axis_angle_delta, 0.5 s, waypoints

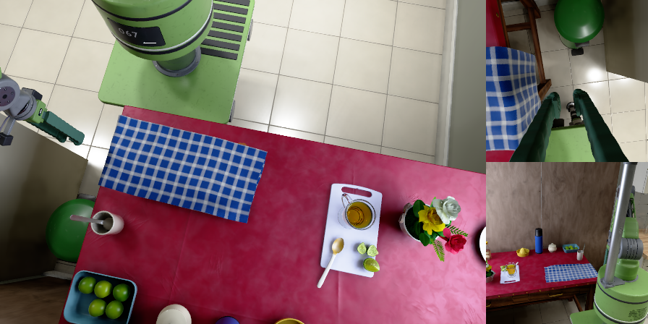R 503 -157 782, 0 0 -100, 0 -100 0, 25. Camera 701 407 1735, -23 -5 -97, -20 98 0

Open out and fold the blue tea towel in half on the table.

position: 0.0 2.0 4.4; rotation: -0.07 -0.05 1.00 1.6; gripper: 5.0
